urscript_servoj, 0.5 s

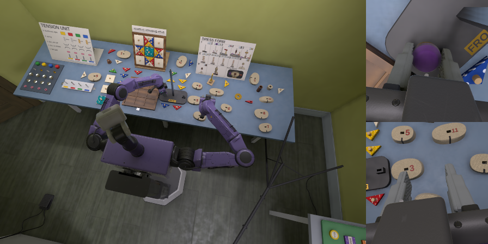R joints 151 81 33 133 42 69 -141, 516 -302 243, 71 1 -71, 2 -100 0, 50. L joints 110 -5 25 64 -8 -48 -19, 610 37 38, 10 -16 -98, -86 -52 0, 38. Torso joints 746. Base. Camera -95 -265 1331, 35 8 -93, 20 -98 -1
servoj([2.6318, 1.4203, 0.5778, 2.3222, 0.7357, 1.2080, -2.4656]) # right
rq_move(120) # right
servoj([1.9157, -0.0925, 0.4349, 1.1157, -0.1460, -0.8416, -0.3302]) # left
rq_move(151) # left
set_torso([0.746])
set_base([0.000, 0.000, 0.0000])

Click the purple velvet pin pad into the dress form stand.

servoj([2.6278, 1.4126, 0.5788, 2.3170, 0.7399, 1.2019, -2.4613]) # right
servoj([1.8971, -0.0954, 0.4321, 1.0992, -0.1480, -0.8384, -0.3353]) # left
rq_move(255) # left
set_base([0.000, 0.000, -0.0001])
